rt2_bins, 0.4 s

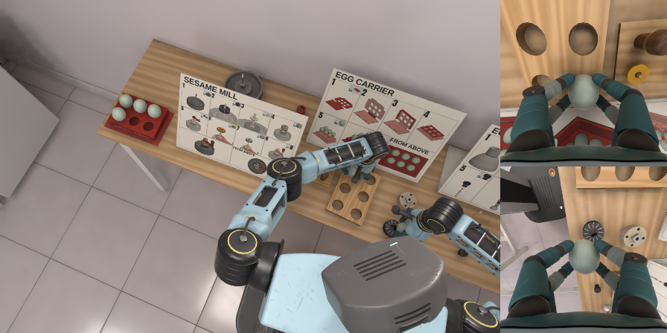R 328 -206 140, 0 1 -100, 99 -16 0, 26, tips 19 -21 131, 19 22 131, -19 22 131, -19 -21 131. L 506 -32 43, 0 1 -100, 17 99 1, 23, tips 19 19 130, 19 -20 131, -19 -24 131, -19 24 131. Base. Camera 15 192 1235, 31 10 -95, 31 -95 0

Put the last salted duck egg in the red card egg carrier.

0 128 128 128 128 128 128 229 128 128 128 128 128 128 128 128 128 128 128 128 121 126 157 128 128 128 238 128 128 128 128 128 128 128 128 128 128 128 128 128 128 128
